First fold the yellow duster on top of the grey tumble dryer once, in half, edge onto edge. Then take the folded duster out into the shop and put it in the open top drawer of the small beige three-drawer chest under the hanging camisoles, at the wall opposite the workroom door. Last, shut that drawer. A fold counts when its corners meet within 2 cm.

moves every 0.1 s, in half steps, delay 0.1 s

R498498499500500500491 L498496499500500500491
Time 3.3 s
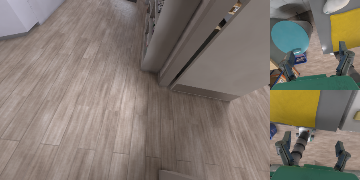C558 R999579460500600500483500402116e999473416 L999564564500600500482500402116e999479574

R506504501500488500500 L489508488500512500500
R521516503500468500482 L479526470500530500482
R532526505500452500500 L471540455500546500500
R538528505500446500477 L468546450500552500476
R538528505500444500500 L465546449500552500500
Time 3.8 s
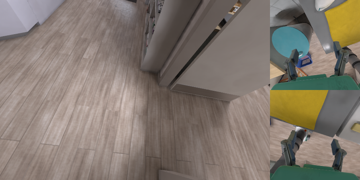C558 R999584461499600500512500401088e999478415 L999571556500600500456500410088e999479573

R538528505502442500491e553550481 L463546449500552500490
R536528506501444498500e551552482 L466546451500554500500
R538530505501444498491 L466546451500554500491
R539530507500444498500 L466546451500552500500
R539528507500444500490 L466546451498552500491
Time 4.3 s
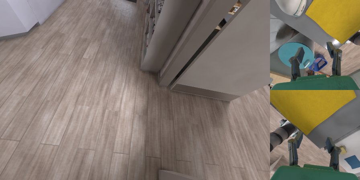C558 R999591463500600500555500417069e999488411 L999583545500600500422500437069e999481572

R537528508500444500500 L468546450498552500500
R536528506500444500491 L466548451500554500490
R539528507501444498500 L466548451500554500500
R538528505501444498491e536556496 L466546451500552500491
R538530505500444498500e534558498 L466546451498552499500
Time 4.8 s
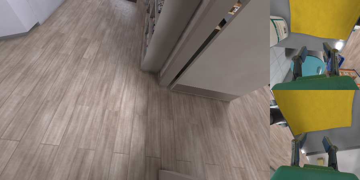C558 R999600465499600500591501459040e999503411 L999597531500600501401500485040e999486567

R539528507500444498500e533558502 L466546451498552499500
R528520506500458500500e524542505 L475532463500540500500
R511508504500478500500 L486514483
hold
hold
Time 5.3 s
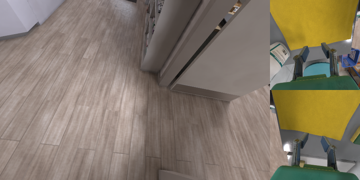C558 R999605466499600500599501488040e999511411 L999605523500600501401500513040e999490564

L498496500498500500500
L498498500
L498498500
R496494499
hold
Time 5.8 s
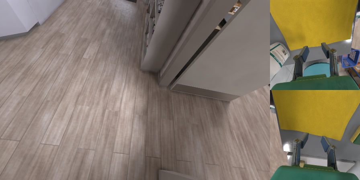C558 R999605466499600500599501488040e999510411 L999605523499600500401500513040e999490564

hold
hold
R498526500 L500526500
R500556500501502498500 L502556500
R500578500 L502576500
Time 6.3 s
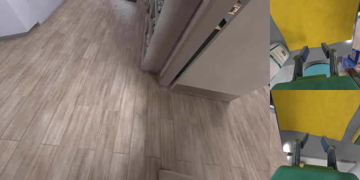C558 R999608466499600500599501487040e999511411 L999608523500600500401500513040e999491564

R502580500e523550511 L502576500501502498500
R498574500e523552509 L498572500
R498560500e519546510 L496562499500500498500
R498542500e512532509 L498544500
R496528501500500500493e508522506 L496528501500500500493
